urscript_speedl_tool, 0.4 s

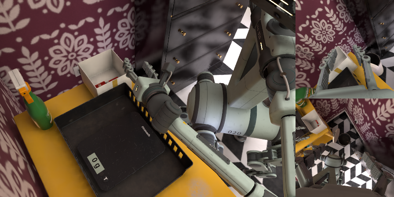R 72 302 798, -34 94 -2, 14 8 99, 116. L -11 528 493, -30 27 91, 90 39 18, 55. Camera 1466, 4 82 57, 100 -4 0

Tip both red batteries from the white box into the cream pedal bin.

speedl(in_tool([0.000, 0.000, 0.000, 0.00, 0.00, 0.00]), a=5) # right
rq_move(0) # right
speedl(in_tool([0.015, -0.063, 0.090, 0.19, -0.08, -0.58]), a=5) # left
rq_move(133) # left
